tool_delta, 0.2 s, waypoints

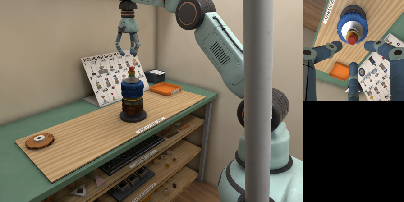R -100 193 1007, 1 100 0, -74 0 68, 44, tips 0 -30 147, 26 15 147, -26 15 147. Base. Camera 535, 0 40 92, 100 0 0

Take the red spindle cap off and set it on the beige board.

R500501500500500500501t500500500i500500500m499500500 B500500500
